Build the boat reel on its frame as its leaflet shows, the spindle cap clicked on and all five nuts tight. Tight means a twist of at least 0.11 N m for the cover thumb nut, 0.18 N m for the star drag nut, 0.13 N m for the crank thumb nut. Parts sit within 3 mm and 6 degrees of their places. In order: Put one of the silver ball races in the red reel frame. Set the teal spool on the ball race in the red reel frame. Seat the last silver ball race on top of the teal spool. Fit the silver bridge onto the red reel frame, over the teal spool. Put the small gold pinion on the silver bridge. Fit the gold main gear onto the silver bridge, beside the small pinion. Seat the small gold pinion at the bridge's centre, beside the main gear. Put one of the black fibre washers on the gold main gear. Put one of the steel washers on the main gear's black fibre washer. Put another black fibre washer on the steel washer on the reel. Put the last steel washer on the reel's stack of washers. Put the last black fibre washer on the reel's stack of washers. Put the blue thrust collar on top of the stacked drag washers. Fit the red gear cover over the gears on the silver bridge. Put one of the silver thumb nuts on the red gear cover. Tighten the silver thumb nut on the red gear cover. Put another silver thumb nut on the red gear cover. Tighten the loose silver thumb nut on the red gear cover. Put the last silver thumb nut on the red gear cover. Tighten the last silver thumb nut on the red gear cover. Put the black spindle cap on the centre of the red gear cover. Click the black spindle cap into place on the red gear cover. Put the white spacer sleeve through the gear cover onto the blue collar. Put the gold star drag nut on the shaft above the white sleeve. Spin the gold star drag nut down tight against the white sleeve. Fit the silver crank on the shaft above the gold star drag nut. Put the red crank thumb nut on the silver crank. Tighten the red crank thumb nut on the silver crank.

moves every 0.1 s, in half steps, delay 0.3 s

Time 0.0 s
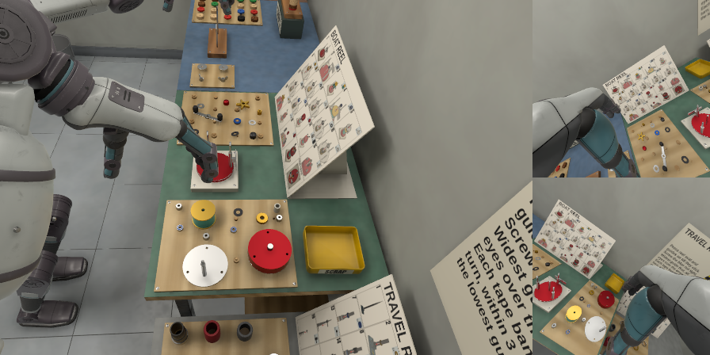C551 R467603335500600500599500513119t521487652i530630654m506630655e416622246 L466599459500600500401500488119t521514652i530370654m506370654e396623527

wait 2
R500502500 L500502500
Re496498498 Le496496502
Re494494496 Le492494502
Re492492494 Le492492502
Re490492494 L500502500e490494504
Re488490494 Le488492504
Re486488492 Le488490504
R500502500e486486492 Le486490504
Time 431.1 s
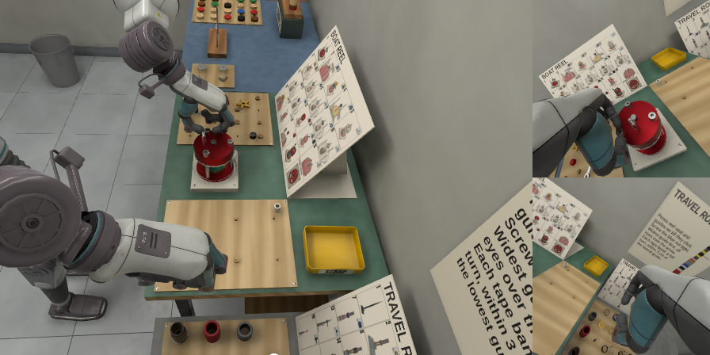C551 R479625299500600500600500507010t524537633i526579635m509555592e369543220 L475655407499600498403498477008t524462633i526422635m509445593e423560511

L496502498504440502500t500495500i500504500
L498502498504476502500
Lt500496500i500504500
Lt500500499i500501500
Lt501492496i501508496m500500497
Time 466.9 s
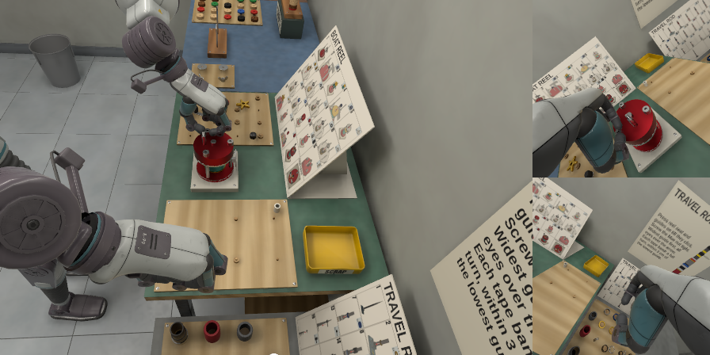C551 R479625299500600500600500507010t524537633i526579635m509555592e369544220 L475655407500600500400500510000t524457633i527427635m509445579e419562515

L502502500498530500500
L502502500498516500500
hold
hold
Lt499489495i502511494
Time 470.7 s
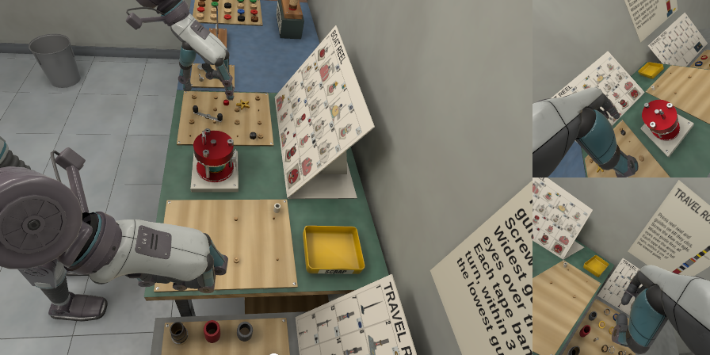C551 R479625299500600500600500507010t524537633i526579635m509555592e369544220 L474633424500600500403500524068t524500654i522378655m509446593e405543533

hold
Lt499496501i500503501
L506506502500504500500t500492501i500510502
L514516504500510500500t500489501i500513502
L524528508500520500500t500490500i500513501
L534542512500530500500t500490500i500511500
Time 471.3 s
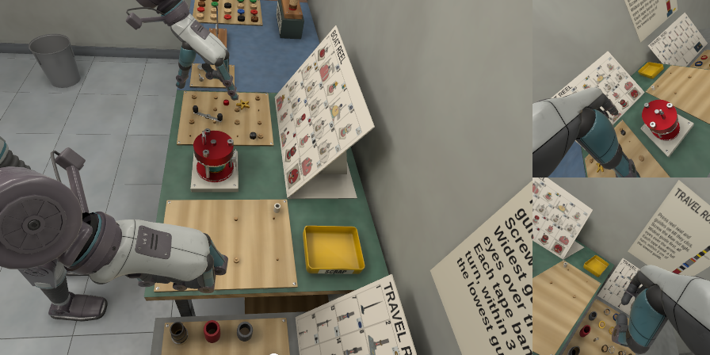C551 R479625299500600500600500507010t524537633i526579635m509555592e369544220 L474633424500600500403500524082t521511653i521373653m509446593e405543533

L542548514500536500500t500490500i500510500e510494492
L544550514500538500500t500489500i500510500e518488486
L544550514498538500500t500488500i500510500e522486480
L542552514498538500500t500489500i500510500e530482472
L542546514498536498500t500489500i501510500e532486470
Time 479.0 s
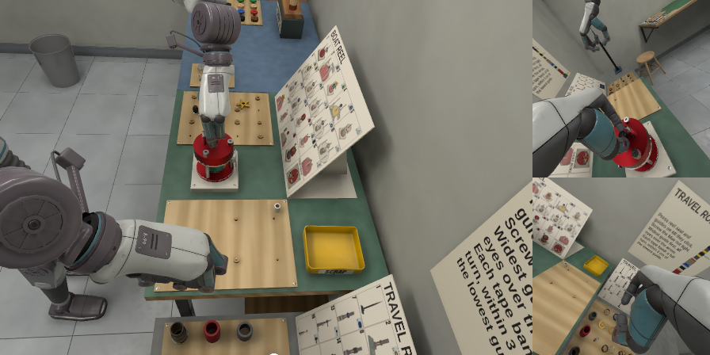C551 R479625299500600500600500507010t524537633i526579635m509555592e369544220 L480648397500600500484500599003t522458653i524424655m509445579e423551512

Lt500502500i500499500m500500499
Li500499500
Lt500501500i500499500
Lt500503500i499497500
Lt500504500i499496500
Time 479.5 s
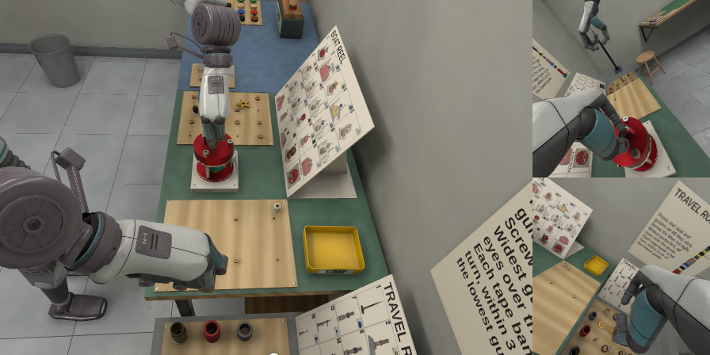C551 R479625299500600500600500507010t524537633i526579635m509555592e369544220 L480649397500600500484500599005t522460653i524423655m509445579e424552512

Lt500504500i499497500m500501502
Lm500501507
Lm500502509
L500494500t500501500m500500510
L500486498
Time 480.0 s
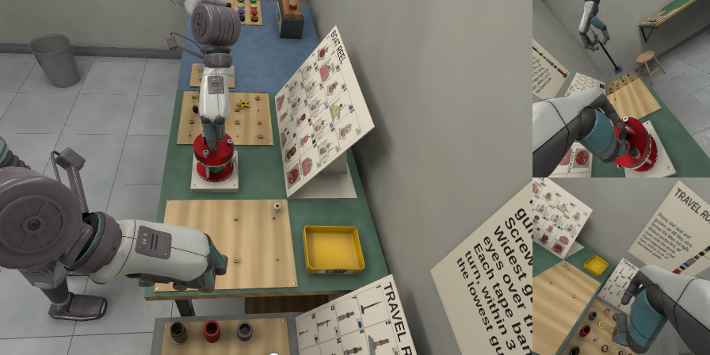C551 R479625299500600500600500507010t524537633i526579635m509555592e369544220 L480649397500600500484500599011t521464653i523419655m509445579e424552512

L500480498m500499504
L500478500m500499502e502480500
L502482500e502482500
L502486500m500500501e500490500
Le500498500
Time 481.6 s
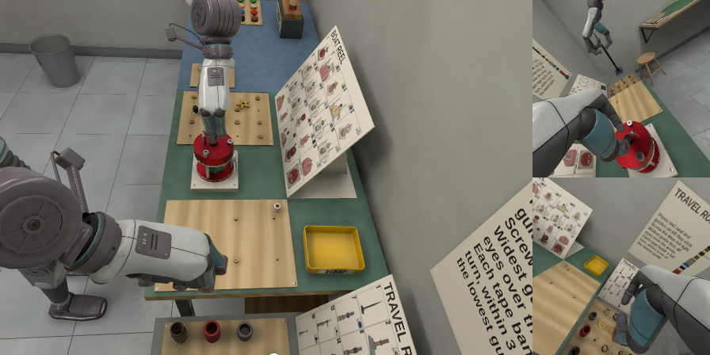C551 R479625299500600500600500507010t524537633i526579635m509555592e369544220 L480643397500600500484500599006t521461653i524424655m509446593e424548513

Lt500496500i501506500
Lt500496500
Lt500496500
L500508500t500496500
L500516500t500496500
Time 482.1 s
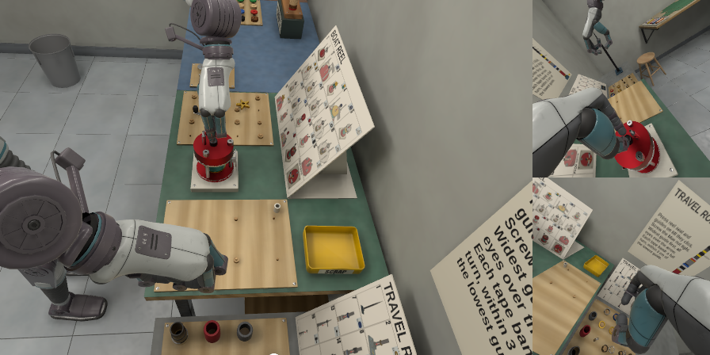C551 R479625299500600500600500507010t524537633i526579635m509555592e369544220 L480643397500600500484500599000t522456653i525433656m509446593e424548513

L500522500t500496500
L500520500t500497499i500504499
L500516500t501487495i502515494m500500498
L500518502t503474489i505527488m500501496
L500518502t503477492i504521491
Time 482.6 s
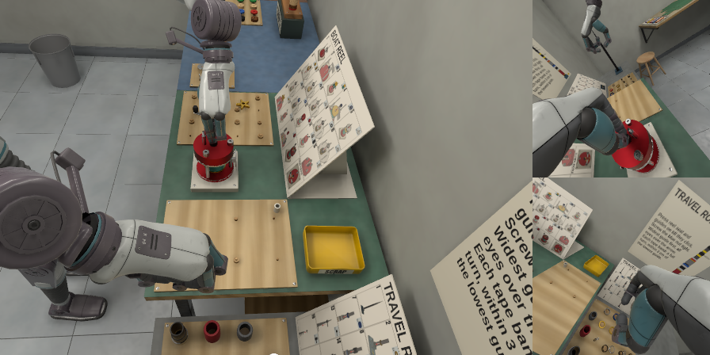C551 R479625299500600500600500507010t524537633i526579635m509555592e369544220 L480646397500600500484500599000t522452653i525434655m509446593e424550512

Lt505463483i507534481m500500496
L500516504502500500500i507535481m500500496
Lm500500496
Lm500500496
Lm500500496
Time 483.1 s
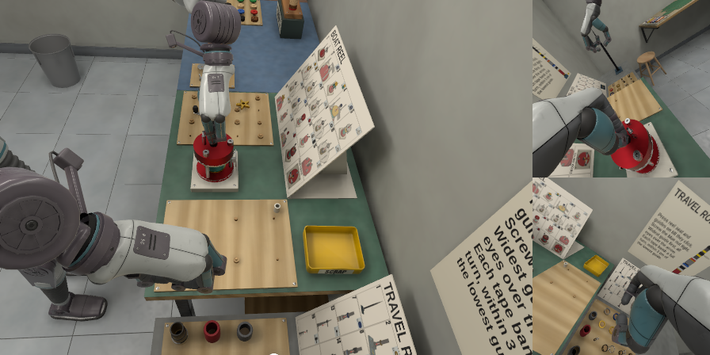C551 R478625299500600500600500507010t524537633i526579635m509555592e369543220 L480647396500600500484500599000t521451653i525437655m509447588e424551512

L500508504m500500496
L500500504m500500497
L500492502m500499497
L500488502t505467484i507535481
Lt504478490i504522489m500500502
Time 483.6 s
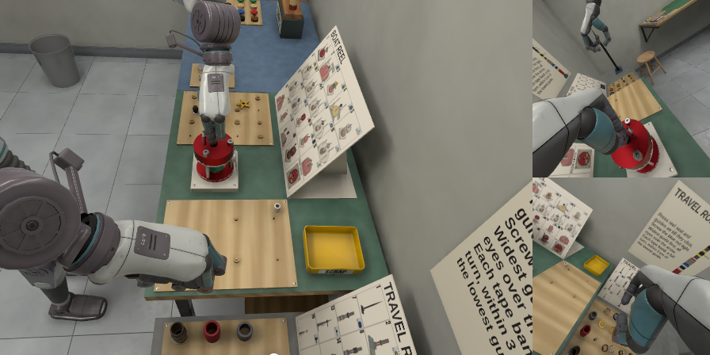C551 R478625299500600500600500507010t524537633i526579635m509555592e369544220 L480647397500600500484500599000t521450652i526437655m509446582e424551512

L498496500t502500498i499498499m500500507
Lt501515500i497482501m500500507
Lt501517502i497479502m500500508
Lt501514502i498484501m500500507
Lm500500503
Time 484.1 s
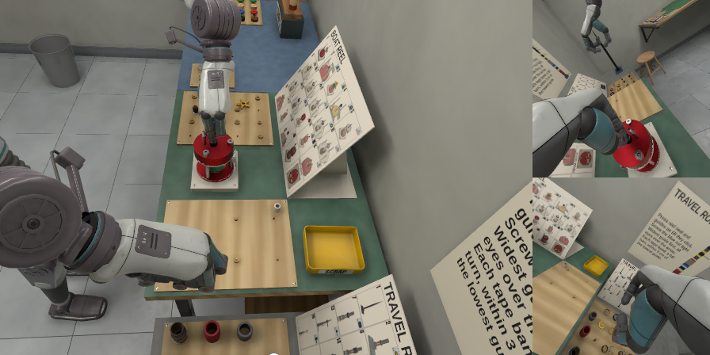C551 R479625299500600500600500507010t524537633i526579635m509555592e369544220 L480645397500600500484500599000t520450652i525436654m509446582e424550512

Lt500502500m500500503
Li500500499
hold
L500502500
L500510500
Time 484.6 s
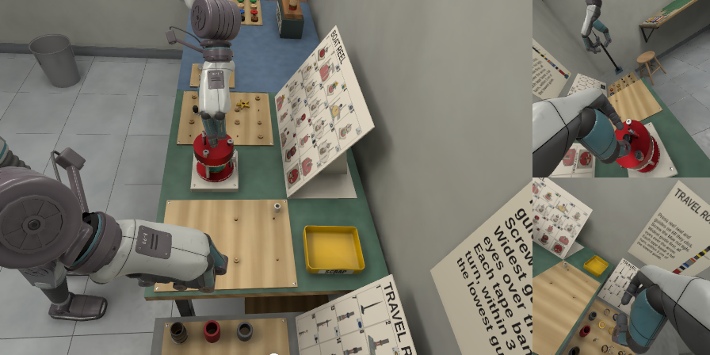C551 R479625299500600500600500507010t524537633i526579635m509555592e369544220 L480645397500600501484500599014t522466653i523417655m509446591e424550512

L500518500
L500520500
L500516500e502504496
Le502498498
hold
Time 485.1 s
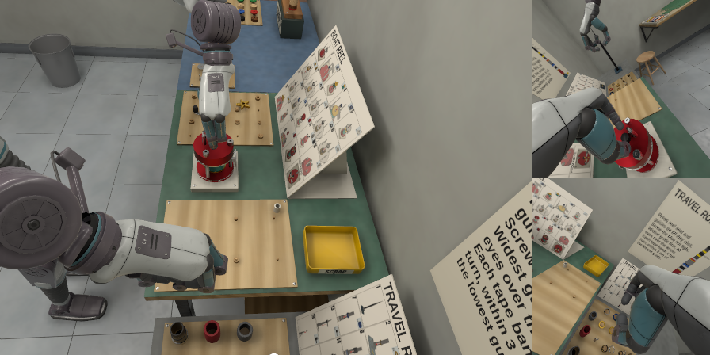C551 R479625299500600500600500507010t524537633i526579635m509555592e369544220 L480648397500600501484499599014t521466653i523418655m509446593e424551512

hold
L500500500
hold
hold
L498500500t500498500
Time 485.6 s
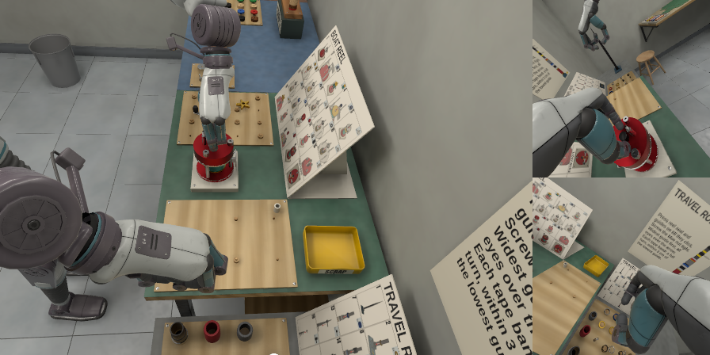C551 R479625299500600500600500507010t524537633i526579635m509555592e369544220 L480649397500600501484499599014t521466653i523418655m509446593e424551512

Lt500495500i500504500
Lt500495500
Lt500495500
Lt500496500i501504500
Lt500496500i501504500
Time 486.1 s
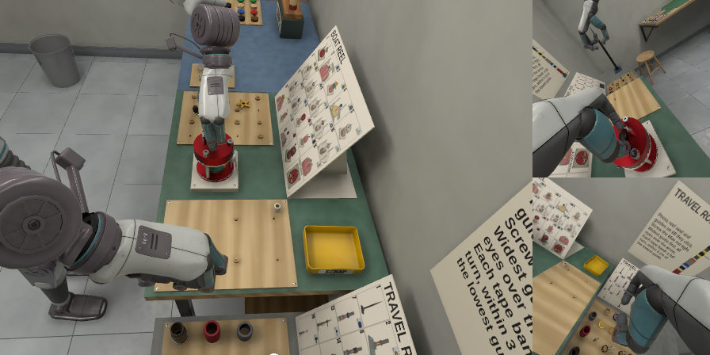C551 R479625299500600500600500507010t524537633i526579635m509555592e369544220 L479649397500600500484500599010t521463653i523419655m509446593e424551512

Lt500501500
Lt500499499i499500500
Lt500498499m500500499
Lt500496499i500501499m500500498
Lm500500497
Li500501500
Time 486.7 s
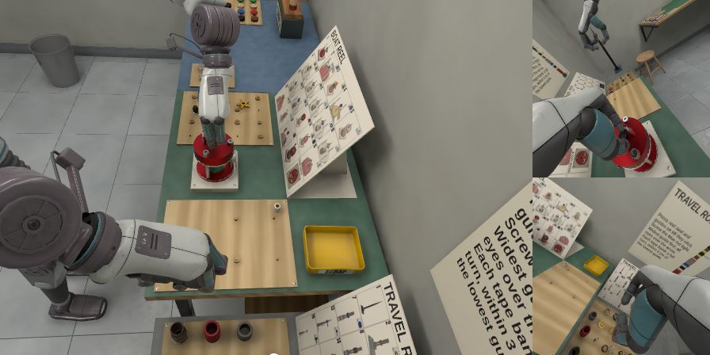C551 R479625299500600500600500507010t524537633i526579635m509555592e369544220 L479649397500600501484500599006t522461653i524423655m509446593e424551512

hold
Lt500498500
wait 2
L500498500
L500494500
L502492500
L502492500t500497499i500502499
L500496500
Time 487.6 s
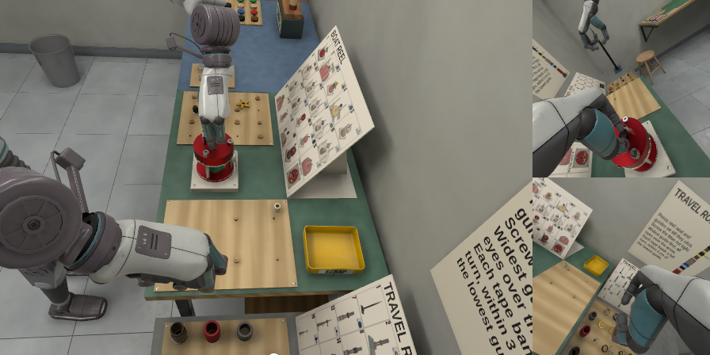C551 R479625299500600500600500507010t524537633i526579635m509555592e369544220 L479649397500600501484499599005t521460653i523423655m509446590e424551512

Li500501500
hold
Lt500500501m499500503
Lt500498501i501504501
Rt500500501i500500501
Rt500496506i498506508 Lt500495500i501505500
Rt500482517i496522518 Lt500498499i500502499
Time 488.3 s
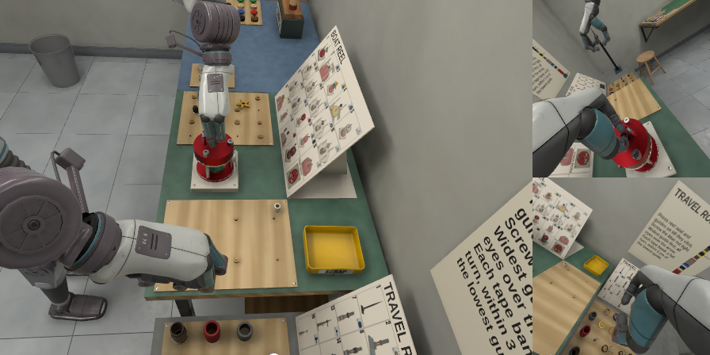C551 R479625299500600500600500507010t524537633i526579635m509555592e369544220 L480647397500600500484500599001t522457653i524425655m509446590e424550512

Rt501467520i496540517 Li500502499m501500499
Rt501458513i498541508 Lm501500498
Rt499467503i500524501 Lm500500497
Rt496481498i500512498 Lm500500498
Rt497492498
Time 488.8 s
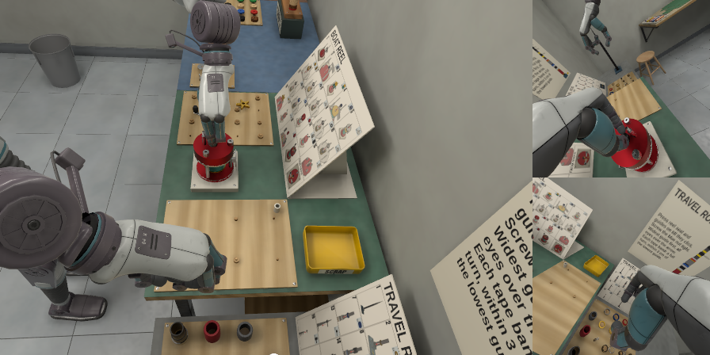C551 R479625299500600500600500507038t524520649i522602653m509555592e369544220 L480647397500600500484500599000t522455653i524428655m508446592e424550512

Rt498497499
hold
Rt500505501i500499500
R504506508500502500500t500509501i500496501 Lt500501500i500499499
R512512520500504500500t500512501i500493502 Lt500506501i499495500m500500502
R524524540500508500500t500512501i500491502 Lt500510501i499491500m500500503
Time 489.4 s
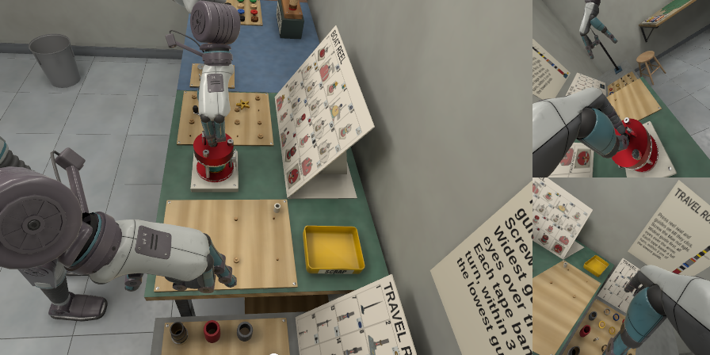C551 R479625299500600500600500507086t522486652i521630653m509555592e369544220 L480647397500600500484500599000t522455653i524428655m509446590e424550512

R537536560500512500500t500511500i500489501
R545546576500516500500t500511500i500489500e602516543 Lt500506500
R551550584498518500500t500511500i500490500e614518555
R551550588498518498500t500511500i500491500e615524563 L500488500
R549554588500518498500t500511500i500490500e609530569 L500476500
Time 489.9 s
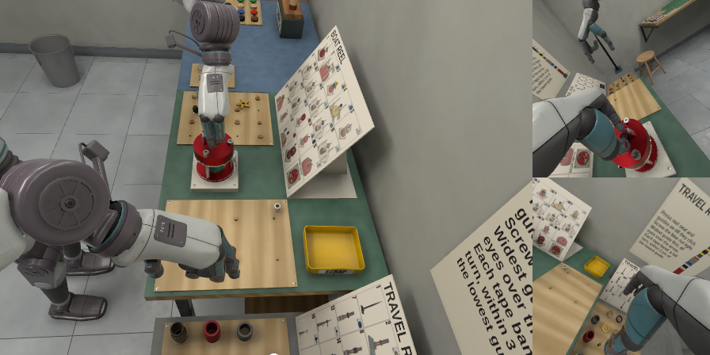C551 R483630306500600501600500501065t522502653i522619655m509555592e380545223 L479647397500600501484499599009t522463654i523421655m509446592e424551512

R549552586500518498500t500510500i500490500 L500460504500498500500
R551550586500518498500t500509500i500490500 L500450510500496500500
R549552588500518500500t500509500i500490500 L500464524500484500500e482464524
R549554588498518500500t500508500i501489500 L500486538498470500500e476462530
R551550588498518498500t500508500i501489500 L500496548498464500500
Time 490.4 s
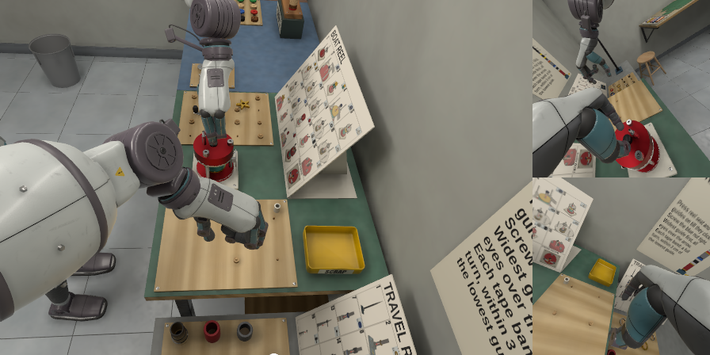C551 R496643329500600500599500484040t522518653i522603655m509555592e409552240 L480643397500600501484499599012t522465653i523419655m509446593e423548513

R549552586500518498500t500499500i500497500e571542597 L500500554500462500500
R549550584500518498500t500510498i501487498m500500498e563538597 L500500552500462500500
R545548578498516498500t499500500i500497500m499500501e555538598 L500500550500464500500
R539542568498514498500t500503500i501497500e543536586 L500502552500464500500
R532534554500512498500t500504499i500495499m500500501e531530570 L500502552500462500500
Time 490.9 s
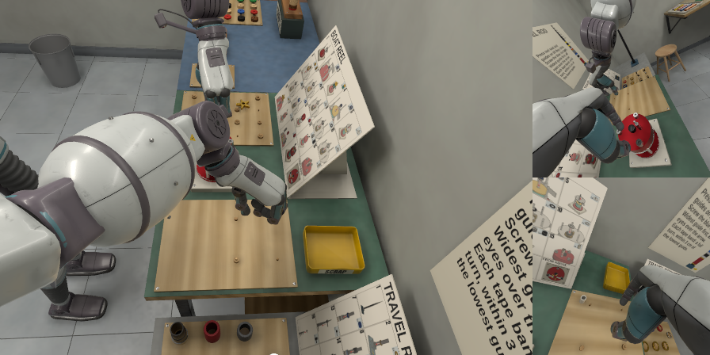C551 R509657352499600500595501468022t522529653i522588655m509555592e430563264 L480638407500600500459500591012t522465653i523419655m509446593e417539521

R522522536500508498500t502518496i503482495m500500496 L500500552500462500500
R514512522500506498500t500500501i500501500m500499500 L500500550502462500500
R506508510m500500501 L498502550502462500500
Rt499491502 L500502550500462498500
Ri499504501 L500502552500462498500
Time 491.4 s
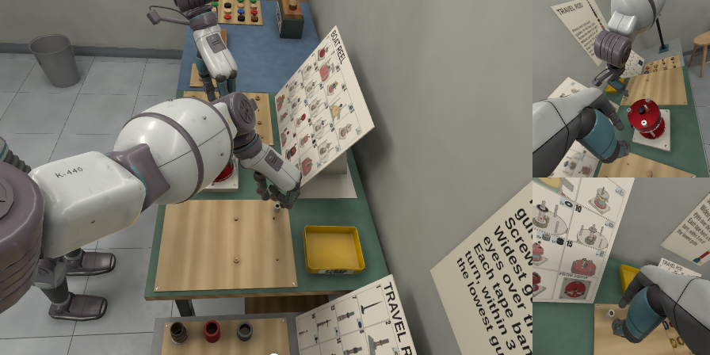C551 R519667368500600500590500457008t522537652i524577653m509555592e441571285 L480638421500600500431500572012t522465653i523419655m509446593e407539530

L500502552502462500500
L500502550502462500500e474510518
L500502550502462500500
L500502550500462500500
L500502552500462500500
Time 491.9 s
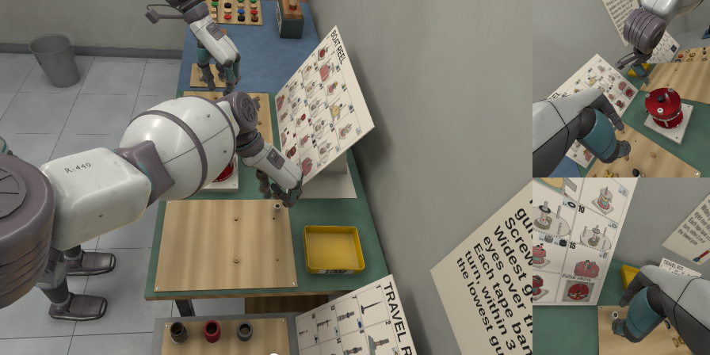C551 R520668369500600500590500456015t521533653i523583655m509555593e441572287 L480638435500600500410500543012t522465653i523419655m509446593e397546538

L500502552502464500500
L500500550502464500500e486502508
L500500538502470500500
L502500526502480500500
L500502514502490500500
